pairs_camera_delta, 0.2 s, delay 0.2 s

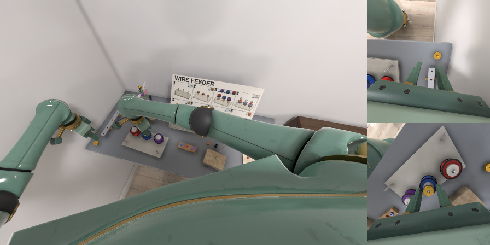R -202 46 640, 0 53 85, -71 -59 38, 36. L -451 69 604, 0 53 85, -91 -36 22, 38. Base. Head -15 58. Camera 640, 0 -53 -85

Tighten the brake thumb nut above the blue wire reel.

R: position x=+0 y=-1 z=+0 rotation rx=+0.0 ry=-24.2 rz=-38.8 | base forward=+0 left=+0 turn_left=+0.0 | head pan=+0.1 tilt=+0.0
